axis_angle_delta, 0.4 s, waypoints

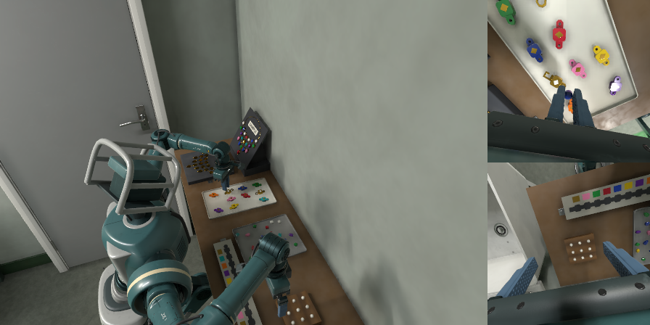R 353 -326 237, 0 0 -100, 0 100 0, 110. L 381 330 67, 1 -1 -100, -70 -71 0, 14. Base. Camera 157 -792 1124, 21 75 -63, 95 -31 -5

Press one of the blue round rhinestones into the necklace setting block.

right position: 0.0 0.0 0.0
left position: -0.8 15.4 0.0; rotation: 0.02 0.02 1.00 21.5; gripper: 0.0
base: 0.0 0.0 0.0
